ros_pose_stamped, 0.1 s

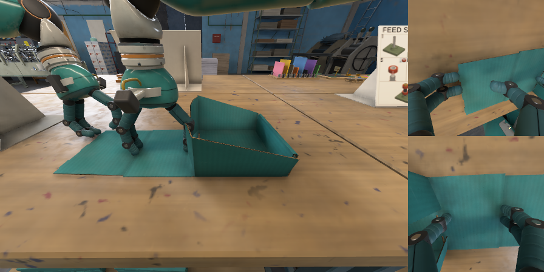R 428 89 898, 1 1 -100, 0 100 1, 89, tips 0 -54 146, 12 52 147, -12 52 147. L 484 239 897, -19 -32 -93, -7 -94 33, 46, tips 0 31 130, 12 -34 133, -12 -30 131. Base. Head 0 32. Camera 197 -1 1065, 85 0 -53, 0 -100 0
right_pose: {position: {x: 0.4283, y: 0.0885, z: 0.8977}, orientation: {x: -0.002, y: 1.000, z: 0.003, w: 0.004}}
right_gripper: {position: 0.0889}
right_thumb: {thumb_x: 0.0000, thumb_y: -0.0537, thumb_z: 0.1456}
right_index: {index_x: 0.0115, index_y: 0.0521, index_z: 0.1469}
right_middle: {middle_x: -0.0115, middle_y: 0.0524, middle_z: 0.1468}
left_pose: {position: {x: 0.4837, y: 0.2393, z: 0.8971}, orientation: {x: 0.981, y: -0.049, z: -0.088, w: 0.166}}
left_gripper: {position: 0.0461}
left_thumb: {thumb_x: 0.0000, thumb_y: 0.0311, thumb_z: 0.1297}
left_index: {index_x: 0.0115, index_y: -0.0344, index_z: 0.1331}
left_middle: {middle_x: -0.0115, middle_y: -0.0297, middle_z: 0.1308}
base: {forward: 0.0000, left: 0.0000, turn_left: 0.000}
head: {pan: -0.002, tilt: 0.560}

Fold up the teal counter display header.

right_pose: {position: {x: 0.4281, y: 0.0876, z: 0.8874}, orientation: {x: -0.002, y: 1.000, z: -0.001, w: 0.002}}
right_gripper: {position: 0.0942}
right_thumb: {thumb_x: 0.0000, thumb_y: -0.0542, thumb_z: 0.1461}
right_index: {index_x: 0.0115, index_y: 0.0571, index_z: 0.1468}
right_middle: {middle_x: -0.0115, middle_y: 0.0564, middle_z: 0.1468}
left_pose: {position: {x: 0.4846, y: 0.2388, z: 0.9086}, orientation: {x: 0.968, y: -0.055, z: -0.040, w: 0.241}}
left_gripper: {position: 0.0437}
left_thumb: {thumb_x: 0.0000, thumb_y: 0.0310, thumb_z: 0.1297}
left_index: {index_x: 0.0115, index_y: -0.0284, index_z: 0.1320}
left_middle: {middle_x: -0.0115, middle_y: -0.0298, middle_z: 0.1307}
base: {forward: 0.0000, left: 0.0001, turn_left: 0.000}
